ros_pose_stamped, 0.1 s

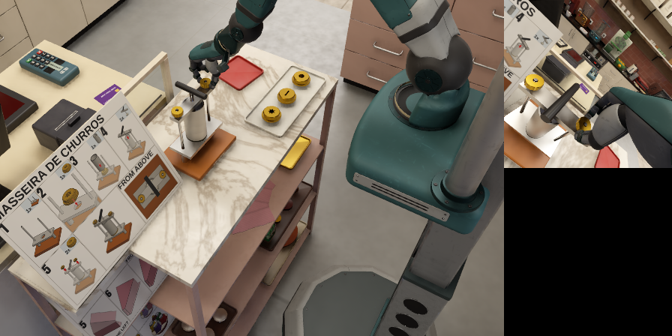R 589 6 215, 0 0 -100, 100 -2 0, 11, tips 16 29 124, 15 67 125, 6 44 64. Base. Camera -27 812 1135, 32 -53 -78, -86 -51 0
pose: {position: {x: 0.5890, y: 0.0063, z: 0.2150}, orientation: {x: -0.715, y: -0.699, z: 0.000, w: 0.003}}
gripper: {position: 0.0115}
thumb: {thumb_x: 0.0156, thumb_y: 0.0287, thumb_z: 0.1244}
index: {index_x: 0.0155, index_y: 0.0666, index_z: 0.1253}
middle: {middle_x: 0.0063, middle_y: 0.0437, middle_z: 0.0641}
base: {forward: 0.0000, left: 0.0000, turn_left: 0.000}

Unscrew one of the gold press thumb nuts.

pose: {position: {x: 0.5888, y: 0.0061, z: 0.2172}, orientation: {x: -0.716, y: -0.699, z: -0.001, w: 0.001}}
gripper: {position: 0.0000}
thumb: {thumb_x: 0.0161, thumb_y: 0.0376, thumb_z: 0.1224}
index: {index_x: 0.0168, index_y: 0.0576, index_z: 0.1233}
middle: {middle_x: 0.0063, middle_y: 0.0447, middle_z: 0.0627}
